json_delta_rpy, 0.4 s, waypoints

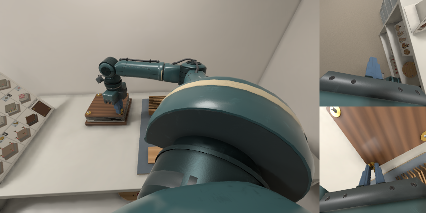R 449 -440 86, 1 1 -100, 14 -99 0, 13. L 428 251 203, 37 -1 -93, -1 -100 0, 0. Base. Head -64 40. Camera 66 -77 519, 33 -69 -64, -90 -43 0

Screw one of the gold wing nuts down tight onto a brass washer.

{"right": {"position": {"x": 0.2, "y": -0.1, "z": -0.1}, "rotation": {"roll": 0.0, "pitch": 0.0, "yaw": -49.1}, "grip": 0.09}, "left": {"position": {"x": 0.0, "y": -0.1, "z": -0.2}}, "base": {"forward": 0.2, "left": 0.1, "turn_left": 0.0}}
